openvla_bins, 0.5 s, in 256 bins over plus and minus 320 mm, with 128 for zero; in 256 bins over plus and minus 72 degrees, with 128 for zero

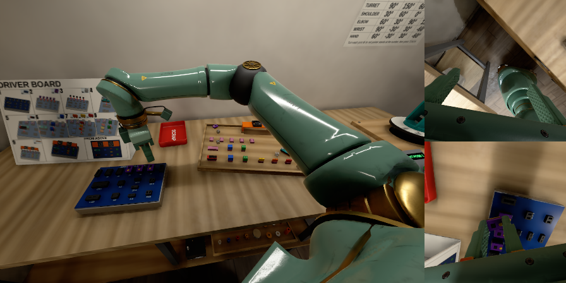R -203 43 456, 1 77 64, 52 54 -66, 23. L -491 160 87, 0 77 64, 79 -39 47, 110. Base. Head -38 40. Camera 415, 0 -77 -64

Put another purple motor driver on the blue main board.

93 139 124 128 158 154 0 128 128 128 128 128 128 255 128 128 128 128 128
